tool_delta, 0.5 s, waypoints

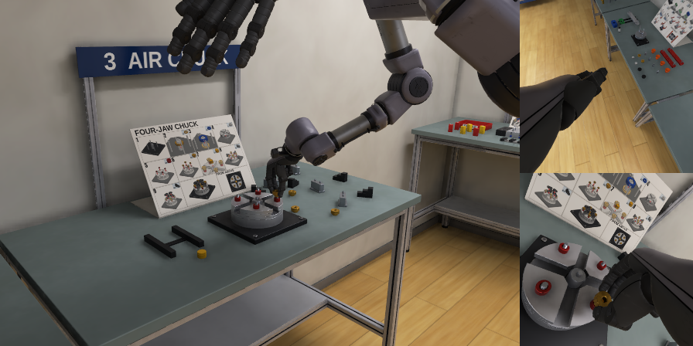R 54 453 1268, 0 100 0, -47 0 88, 21, tips 16 27 125, 22 64 125, 5 63 125, -12 43 56, -28 40 51. L -19 8 561, -6 87 50, 64 -35 69, 29, tips 55 -104 74, 30 -143 97, 5 -154 102, -20 -144 98, -44 -120 88. Base. Camera 1410, 0 30 95, 100 -1 0

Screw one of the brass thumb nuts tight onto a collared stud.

R510513500500500500509t500495500i501505500m500506500r500500501l500500502 L500500500500500500499t500500500i500500501m500500500r500500500l499498497
